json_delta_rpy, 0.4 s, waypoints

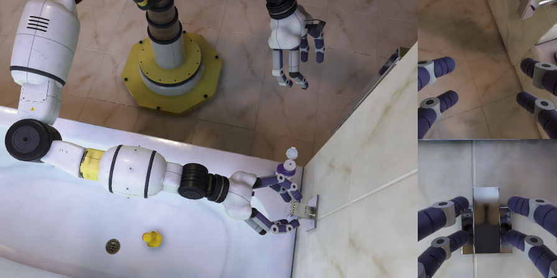R 1002 -287 586, 76 54 -37, -58 82 0, 56, tips 30 -39 235, 29 42 234, -29 43 235, -29 -44 234. L 715 77 710, 51 13 -85, 25 -97 0, 96, tips 29 61 235, 29 -60 235, -29 -60 235, -29 61 235. Camera 963 -603 1647, -28 26 -92, 69 73 0

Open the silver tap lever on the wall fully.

{"right": {"position": {"x": 7.1, "y": 4.2, "z": -4.5}, "rotation": {"roll": -0.2, "pitch": 0.0, "yaw": -0.6}, "grip": 0.20, "thumb": {"thumb_x": 0.0, "thumb_y": 9.9, "thumb_z": 0.0}, "index": {"index_x": 0.0, "index_y": -6.8, "index_z": 0.0}, "middle": {"middle_x": 0.0, "middle_y": -7.9, "middle_z": 0.0}, "ring": {"ring_x": 0.0, "ring_y": 6.3, "ring_z": 0.0}}, "left": {"position": {"x": 0.0, "y": -0.2, "z": 0.1}, "rotation": {"roll": -0.1, "pitch": -0.1, "yaw": -0.1}, "index": {"index_x": 0.0, "index_y": -0.4, "index_z": 0.0}, "middle": {"middle_x": 0.0, "middle_y": -0.3, "middle_z": 0.0}, "ring": {"ring_x": 0.0, "ring_y": -0.6, "ring_z": -0.1}}}
